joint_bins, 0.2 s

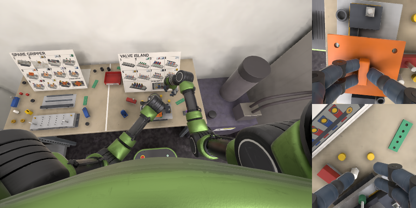R joints -5 5 91 32 -70 126, 535 -127 127, 0 0 -100, -57 -82 0, 26, tips 0 -22 145, 12 21 147, -12 21 146. L joints -42 -3 97 -28 -66 -133, 423 -20 115, -2 1 -100, 100 1 -2, 7, tips 0 12 144, 12 -13 146, -12 -13 146. Torso joints 844. Base. Head -4 67. Camera 92 -5 965, 39 -3 -92, -7 -100 0

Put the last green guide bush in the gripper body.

128 128 128 128 128 128 53 128 128 128 128 128 128 128 128 128 125 130 123 125 130 133 0 128 128 128 128 128 128 128 128 128 128 128 128 128 128 128
